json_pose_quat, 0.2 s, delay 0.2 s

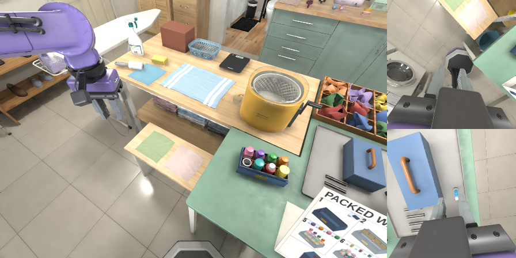R 362 -794 158, 20 -12 -97, -52 -85 0, 28. L 450 219 393, 0 0 -100, 0 -100 0, 31. Base. Head 0 52. Camera 125 -1 740, 62 0 -79, 0 -100 0
{"right": {"position": [0.362, -0.794, 0.158], "rotation": [0.030, 0.956, -0.269, 0.115], "gripper": 0.028}, "left": {"position": [0.450, 0.219, 0.393], "rotation": [0.001, 1.000, 0.001, 0.002], "gripper": 0.031}, "base": [0.000, 0.000, 0.000], "head": [0.000, 0.907]}

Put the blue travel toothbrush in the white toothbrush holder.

{"right": {"position": [0.357, -0.804, 0.134], "rotation": [0.033, 0.955, -0.270, 0.118]}, "left": {"position": [0.451, 0.220, 0.393]}, "head": [0.002, 0.908]}
